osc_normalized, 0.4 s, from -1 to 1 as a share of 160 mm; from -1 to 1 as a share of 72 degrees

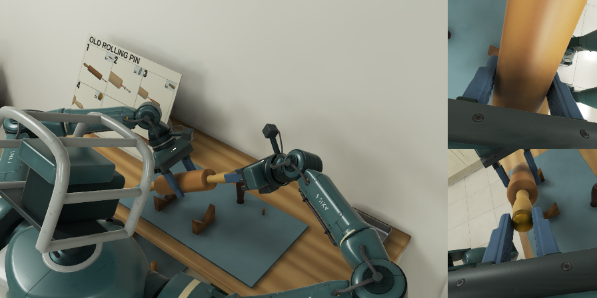R 440 -90 1128, 13 81 -57, 94 -28 -19, 24. L 463 60 1006, -9 -56 -82, -99 15 0, 54. Base. Camera -371 -533 1957, 67 39 -63, 50 -87 -1

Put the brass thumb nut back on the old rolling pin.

[-0.003, -0.025, 0.016, 0.000, 0.000, 0.000, 1.00, 0.000, 0.000, 0.000, 0.000, 0.000, 0.000, 0.21, 0.000, 0.000, 0.000]
